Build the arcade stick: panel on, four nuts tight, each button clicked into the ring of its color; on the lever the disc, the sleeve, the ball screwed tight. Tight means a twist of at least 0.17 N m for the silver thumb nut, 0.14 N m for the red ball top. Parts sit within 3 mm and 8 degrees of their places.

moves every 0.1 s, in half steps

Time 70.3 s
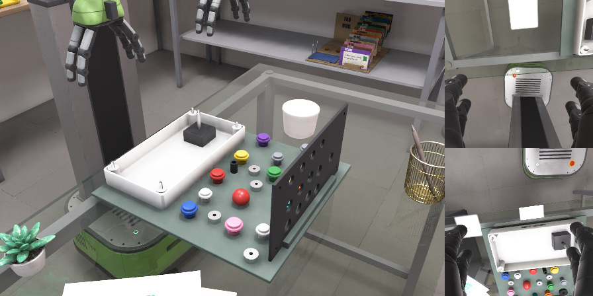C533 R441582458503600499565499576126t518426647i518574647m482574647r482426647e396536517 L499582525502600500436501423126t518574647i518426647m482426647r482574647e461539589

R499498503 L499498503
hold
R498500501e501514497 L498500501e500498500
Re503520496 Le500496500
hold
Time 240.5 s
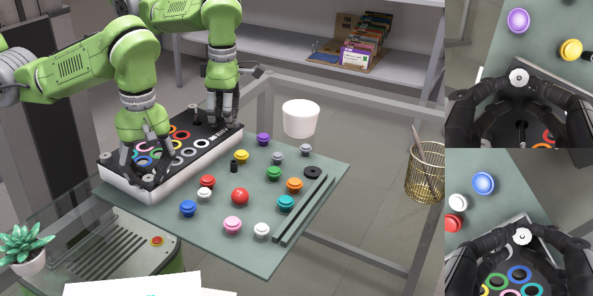C533 R462620414498600502407499463014t519491647i518521647m482508647r482479647e396581444 L498620466502600500478501402020t518518647i518482646m482483646r482517646e446568521

Rt500505500m500496500
Rt500503499i500493498m500496498r500505499
Rt500513493i500476491m500481490r500521492
Rt500522487i500463482m500469480r500534483
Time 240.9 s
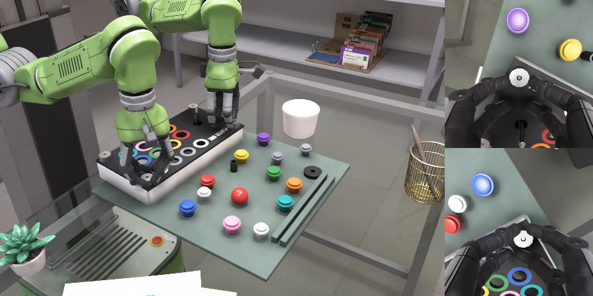C533 R462620413498600501407499463000t519498644i518513645m482498642r482488644e396581444 L498620465502600500478501402020t518518647i518482646m482483646r482517646e446568521

Rt500524485i500462478m500469477r500535480
Ri500471482m500473480
hold
Rt499495504i500502504m500509506r500499503
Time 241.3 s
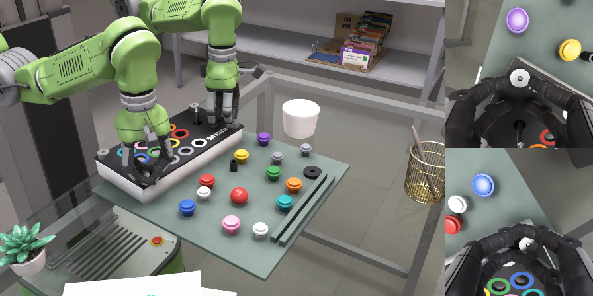C533 R462620414498600502407499463000t520500644i518507643m482496642r482488644e396581444 L498620465502600500478500402020t518518647i518482646m482483646r482517647e446568521

Ri500501503m500509505r500500502
Ri500501503r500501502
Ri500496501r500504501
Rr500504500
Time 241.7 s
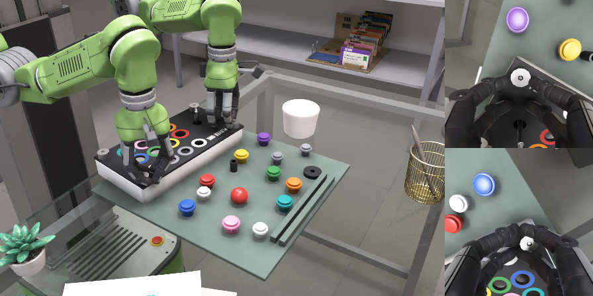C533 R462620414498600502407499463000t518494648i518508647m482504646r482489647e396581444 L498620466502600500478500402020t518519647i518482646m482483646r482517647e446568521

Rt500502499i500496500r500505500
Rr500506500
Ri500498499
Rt500505498i500493497m500495498r500505498
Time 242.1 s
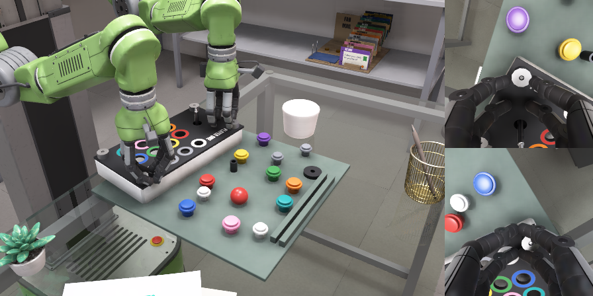C533 R462620414498600502407499463000t518493647i518506647m482506647r482492647e396581444 L498620466502600500478500402021t518519647i518482646m482483646r482517647e446568521

R496504497t500516492i500479488m500480489r500519489
Rt500525485i500467478m500468479r500531479
Rt500529481i500464473m500465474r500536474
Rt500529481i500466475m500468476r500536475
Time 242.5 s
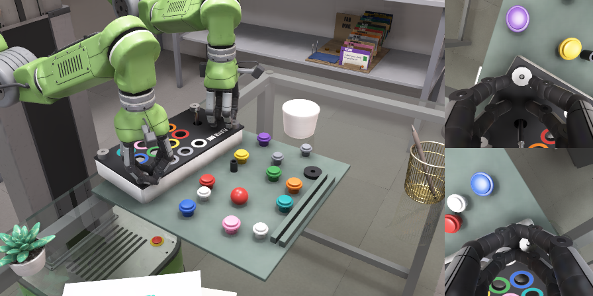C533 R462620414498600502407499463000t518494647i518501644m482499643r482492646e396581444 L498620465502600500478500402020t518518647i518482646m482483646r482517647e446568521

Ri500467476m500470478
hold
hold
hold
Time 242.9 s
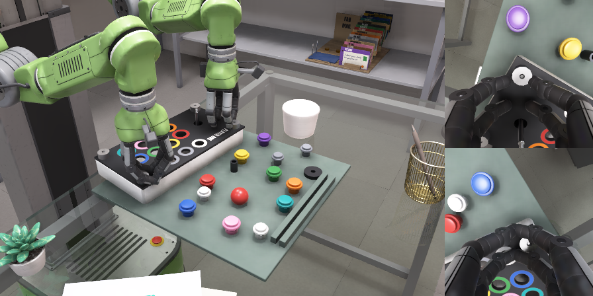C533 R462620414498600502407499463000t518494647i518501644m482499643r482492646e396581444 L498620466502600500478500402020t518518647i518482646m482483646r482517647e446568521

hold
hold
hold
hold
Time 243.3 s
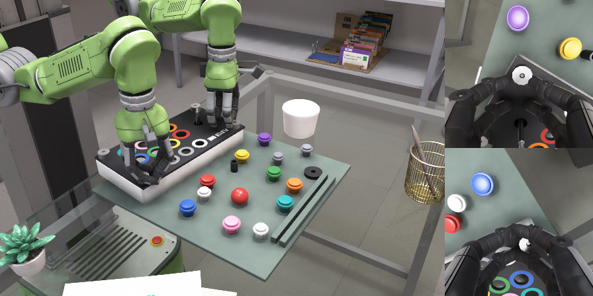C533 R462620414498600502407499463000t518494647i518501644m482499643r482492646e396581444 L498620465502600500478500402020t518518647i518482646m482483646r482517647e446568521

hold
hold
hold
hold
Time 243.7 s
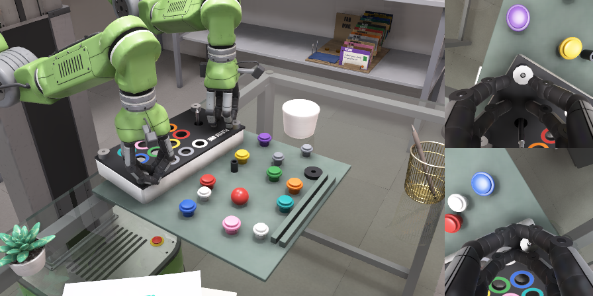C533 R462620414498600502407499463000t518494647i518501644m482499643r482492646e396581444 L498620466502600500478500402020t518518647i518482646m482483646r482517647e446568521

hold
hold
hold
hold
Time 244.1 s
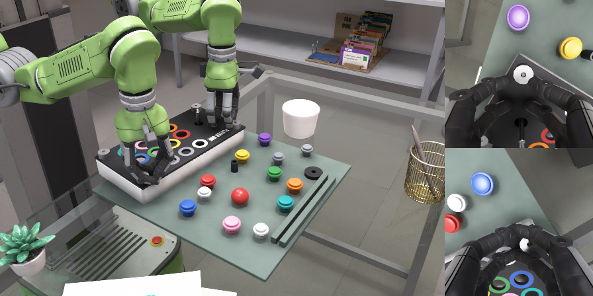C533 R462620414498600502407499463000t518494647i518501644m482499643r482492646e396581444 L498620466502600500478500402020t518518647i518482646m482483646r482517647e446568521

hold
hold
hold
Rt500525484i500471480m500474482r500533479
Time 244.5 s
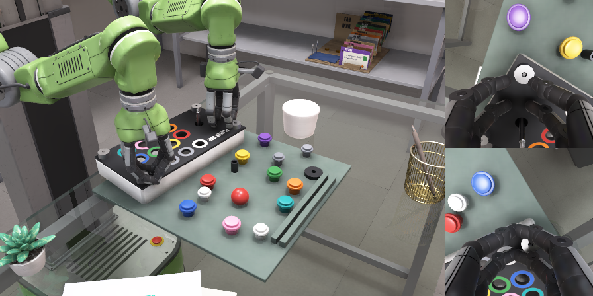C533 R462620414498600502407499463000t518494647i518501644m482499643r482492646e396581444 L498620466502600500478500402020t518518647i518482646m482483646r482517647e446568521

Rt500509493i500490493m500493495r500516491
Rt500490498i500514501m500515502r500493499
Rt500484500i500523503m500524504r500485501
Rr500486502
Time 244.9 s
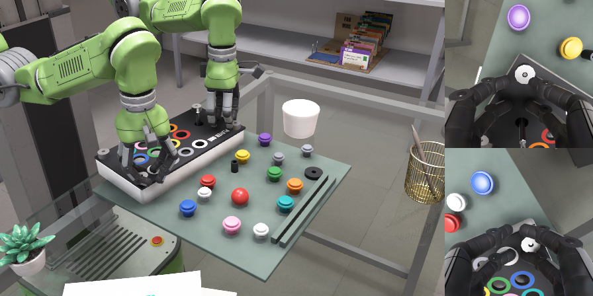C533 R462621414498600502407499463015t518482646i518513645m482513645r482485645e396581444 L498620465502600500478500402020t518518647i518482646m482483646r482517647e446568521

Rt500491501r500488502
Rm500509501
Ri500504501m500505501
R500502504
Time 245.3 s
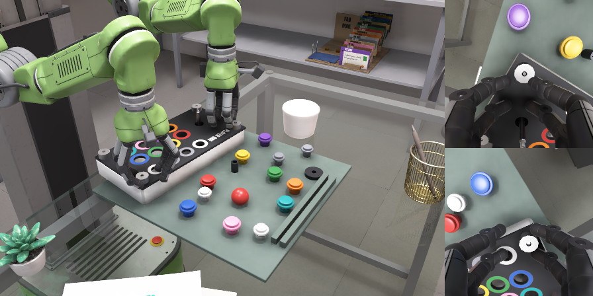C533 R462620414498600502407499463030t518477646i518523646m482523646r482476646e396581444 L498620465502600500478500402020t518518647i518482646m482483646r482517647e446568521

R498502510m500501501
R498502513
hold
hold
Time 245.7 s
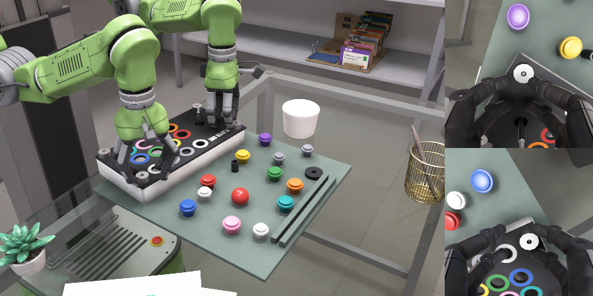C533 R461620415498600502407499463031t518477646i518524647m482524647r482476646e395581444 L498620465502600500478500402019t518518647i518482646m482483646r482517646e446568521

hold
R499502503t500504500i500495500m500495500r500504500
hold
Rt500504500i500495500m500495500r500504500
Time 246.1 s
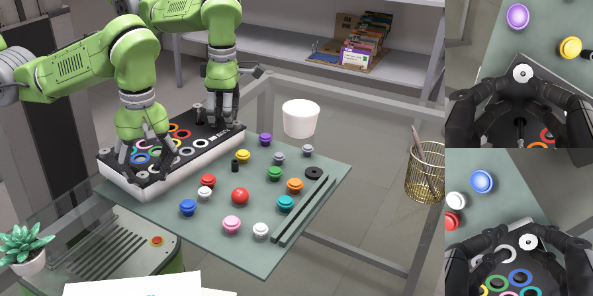C533 R461620415498600502407498463024t518480646i518520647m482520646r482479646e395581444 L498620465502600500478501402019t518518647i518482646m482483646r482517646e446568521

Rt500504500i500495500m500495500r500504500
Rt500504500i500495500m500495500r500504500
Rt500504500i500495500m500495500r500504500
Rt500504500i500495500m500495500r500504500
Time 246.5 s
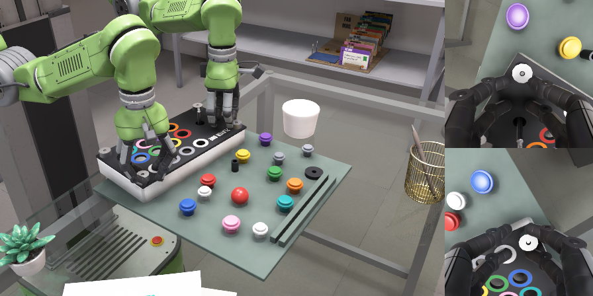C533 R461620415498600502407499463014t518485646i518515646m482515646r482483646e395581444 L498620466502600500478501402019t518517647i518482646m482483646r482517646e446568521

Rt500504500i500495500m500496500r500504500
Rt500504500i500495500m500496500r500499500
Rt500504500i500495500m500495500r500498500
Rt500504500i500495500
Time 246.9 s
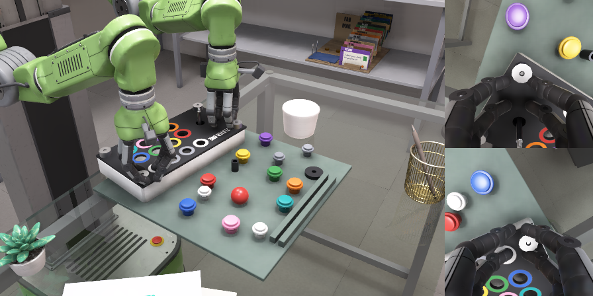C533 R461620415498600502407499463004t518490646i518510646m482510646r482483646e395581444 L498620466502600500478501402019t518517647i518482646m482483646r482517646e446568521

Rt500504500i500495500m500496500
Rt500504500i500495500m500496500
Rt500504500m500496500
Rt500507497i500491496m500491496r500510497
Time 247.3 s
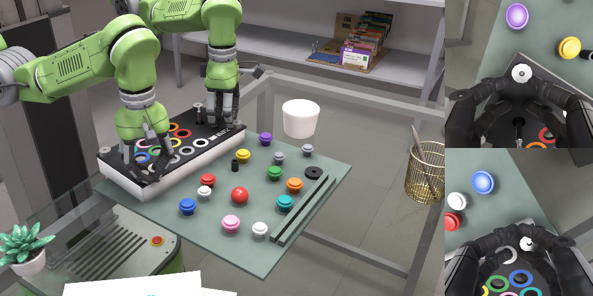C533 R462620415498600502407499463000t518492647i518505647m482506646r482483646e395581444 L498620466502600500478501402019t518517647i518483646m482483646r482517646e446568521

Rt500516492i500478488m500478488r500524490
Rt500525485i500467477m500468478r500535481
Rt500526483i500466475m500471478r500532480
Rt500527483m500473480r500532480
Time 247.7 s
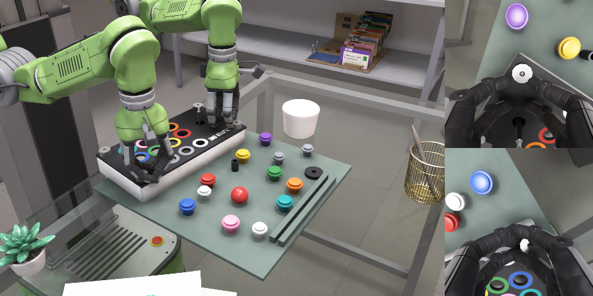C533 R461621415498600502407499463000t518493646i518500643m482497642r482490644e395581444 L498620465502600500478501402019t518517647i518483646m482483646r482517646e446568521

Ri500469478
hold
Rt500527483
hold
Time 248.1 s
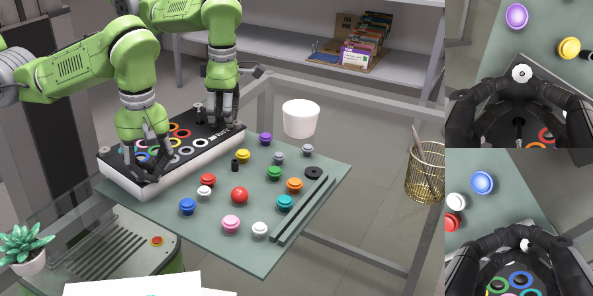C533 R461620415498600502407499463000t518494646i518500644m482497642r482490644e395581444 L498620466502600500478500402019t518517647i518483646m482483646r482517647e446568521

hold
hold
hold
hold
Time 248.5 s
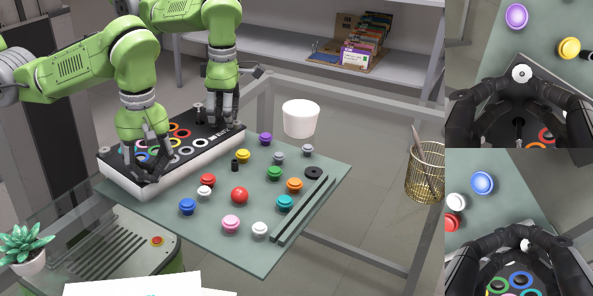C533 R461620415498600502407499463000t518494646i518500644m482497642r482490644e395581444 L498620465502600500478500402019t518517647i518483646m482483646r482517646e446568521

hold
hold
hold
hold
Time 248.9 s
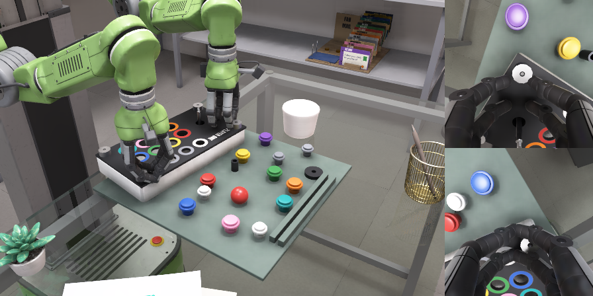C533 R461620415498600502407499463000t518494646i518500644m482497642r482490644e395581444 L498620466502600500478500402019t518518647i518483646m482483646r482517647e446568521

hold
hold
hold
hold
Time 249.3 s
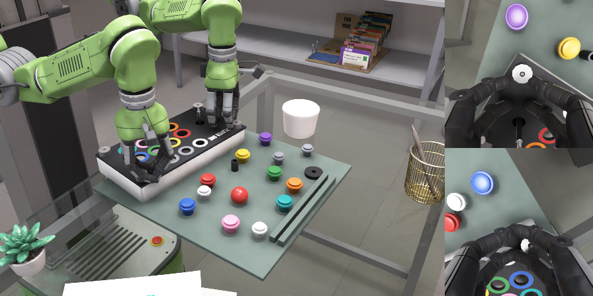C533 R462620415498600502407499463000t518494646i518500644m482497642r482490644e395581444 L498620465502600500478500402019t518518647i518483646m482483646r482517647e446568521

hold
hold
hold
hold
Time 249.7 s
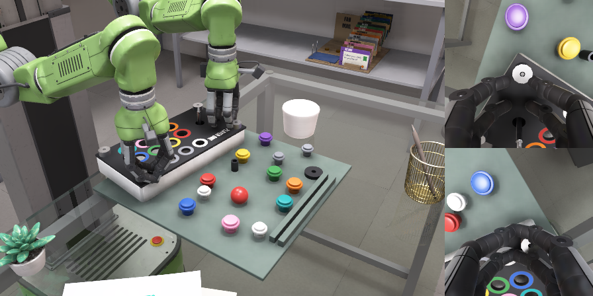C533 R462620415498600502407499463000t518494646i518500644m482497642r482490644e395581444 L498620465502600500478500402019t518518647i518483646m482483646r482517647e446568521

hold
hold
hold
hold
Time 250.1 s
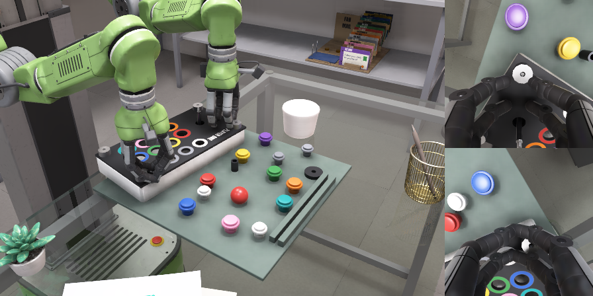C533 R462620415498600502407499463000t518494646i518500644m482497642r482490644e395581444 L498620465502600500478500402019t518518647i518483646m482483646r482517647e446568521

hold
hold
hold
hold
